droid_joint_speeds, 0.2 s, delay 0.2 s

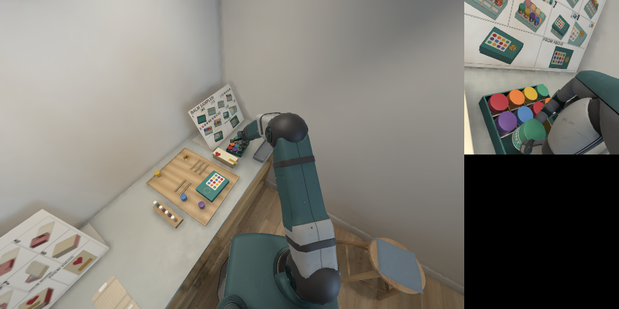R joints -20 49 89 5 7, 672 243 97, -3 7 -100, 97 25 -1, 16, tips 15 26 125, 15 68 125, 7 45 64. Torso joints 689. Base. Head 9 51. Camera 16 185 815, 62 10 -78, 16 -99 0

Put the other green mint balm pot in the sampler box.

[0.00, 0.00, 0.00, 0.00, 0.00, 1.00, 0.000, 0.000, 0.000, 0.000, 0.000, 0.000, 0.000, 0.000, 0.000, 0.000, 0.000, 0.000, 0.00, 0.00, 0.00]
